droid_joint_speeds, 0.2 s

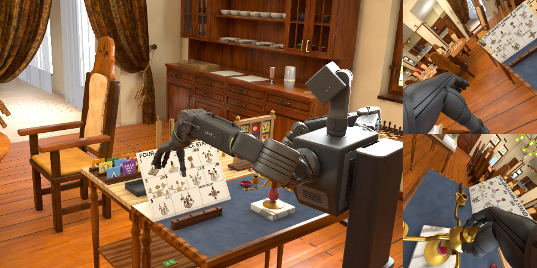R joints 111 76 -123 122 93 -41 -8, 442 -245 196, -1 -2 -100, 64 76 -2, 22, tips 9 22 104, 23 56 106, 4 57 105, -8 33 49, -18 34 43. L joints 52 126 -38 120 114 -59 7, 341 454 404, 0 0 -100, -100 0 0, 81, tips 13 10 103, 18 -89 104, 3 -90 105, -11 -90 102, -24 -88 86. Torso joints 760. Base. Camera -657 1361 918, 67 -69 -28, -71 -70 3

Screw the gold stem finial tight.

[-0.25, -0.19, 0.27, -0.42, 1.00, -0.45, -1.69, 0.59, 0.011, -0.017, 0.001, -0.001, 0.038, -0.004, 0.002, 0.034, 0.001, 0.000, 0.000, 0.009, 0.000, 0.000, 0.000, 0.01, 0.01, -0.01, 0.00, 0.01, 0.00, -0.01, 0.00, 0.000, 0.000, 0.000, 0.000, 0.000, 0.000, 0.000, 0.000, 0.000, 0.000, 0.000, 0.000, 0.000, 0.000, 0.000, 0.000, 0.000, 0.000, 0.00]
